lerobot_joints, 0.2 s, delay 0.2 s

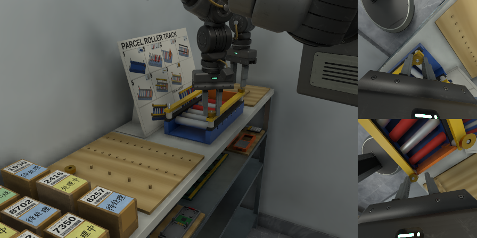R joints 106 11 -112 109 -67 9 104, 469 -85 943, 0 1 -100, 99 -13 0, 38. L joints 107 23 -117 135 -65 -2 159, 377 170 922, 0 0 -100, 63 78 0, 24. Torso joints 730. Camera -162 825 1247, 66 -64 -38, -70 -72 0
{"right_j1.pos": 106.4, "right_j2.pos": 11.1, "right_j3.pos": -111.8, "right_j4.pos": 109.0, "right_j5.pos": -67.1, "right_j6.pos": 9.0, "right_j7.pos": 104.1, "right_grip.pos": 35, "left_j1.pos": 106.9, "left_j2.pos": 22.5, "left_j3.pos": -116.6, "left_j4.pos": 134.6, "left_j5.pos": -64.7, "left_j6.pos": -2.4, "left_j7.pos": 158.7, "left_grip.pos": 22, "t1.pos": 730.3}

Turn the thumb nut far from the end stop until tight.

{"right_j1.pos": 108.4, "right_j2.pos": 9.3, "right_j3.pos": -115.9, "right_j4.pos": 105.0, "right_j5.pos": -63.1, "right_j6.pos": 11.9, "right_j7.pos": 65.5, "right_grip.pos": 35, "left_j1.pos": 106.5, "left_j2.pos": 22.6, "left_j3.pos": -116.0, "left_j4.pos": 134.3, "left_j5.pos": -65.2, "left_j6.pos": -2.1, "left_j7.pos": 102.5, "left_grip.pos": 12, "t1.pos": 730.4}
